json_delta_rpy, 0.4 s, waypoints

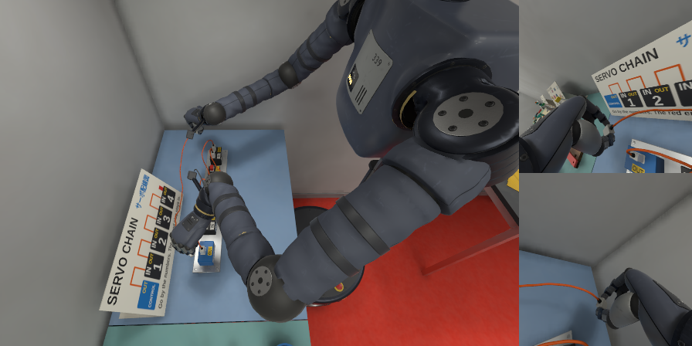R 569 -294 861, 7 -26 -96, 77 -60 22, 7, tips 15 31 125, 16 60 126, 7 45 63, -10 43 56, -22 42 51. L 531 194 870, 7 21 -97, -74 -64 -19, 6, tips 15 -32 124, 16 -61 126, 7 -44 63, -10 -43 56, -22 -42 51. Base. Camera 349 437 1560, -3 -59 -81, -100 3 2

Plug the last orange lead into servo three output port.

{"right": {"position": {"x": -21.5, "y": -2.8, "z": 7.3}, "rotation": {"roll": 8.9, "pitch": -6.6, "yaw": -14.7}, "grip": 0.00, "thumb": {"thumb_x": 1.0, "thumb_y": 8.4, "thumb_z": -2.0}, "index": {"index_x": 0.7, "index_y": -7.9, "index_z": -2.0}, "middle": {"middle_x": 0.0, "middle_y": 0.1, "middle_z": 0.2}, "ring": {"ring_x": 0.0, "ring_y": 0.0, "ring_z": 1.0}, "little": {"little_x": 0.9, "little_y": -0.5, "little_z": -0.3}}, "left": {"position": {"x": -16.5, "y": -45.8, "z": 3.1}, "rotation": {"roll": -7.6, "pitch": -6.2, "yaw": 13.7}, "grip": 0.00, "thumb": {"thumb_x": 1.0, "thumb_y": -8.8, "thumb_z": -2.3}, "index": {"index_x": 0.9, "index_y": 7.3, "index_z": -2.0}, "middle": {"middle_x": 0.0, "middle_y": 0.0, "middle_z": 1.0}, "ring": {"ring_x": -1.0, "ring_y": 0.0, "ring_z": 1.0}, "little": {"little_x": 0.4, "little_y": 0.1, "little_z": 0.2}}}
